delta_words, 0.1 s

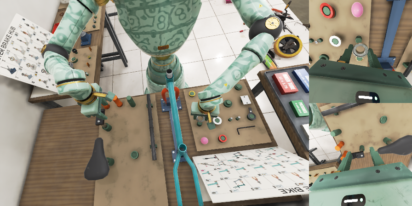R -276 513 225, 0 100 0, 10 0 -99, 54. L 144 689 237, 0 100 -2, -99 0 15, 45. Base. Camera 787, -11 90 43, 99 13 0

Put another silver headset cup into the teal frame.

R right 0 L left 12 up 46 away 12 tipnear 1 close 10
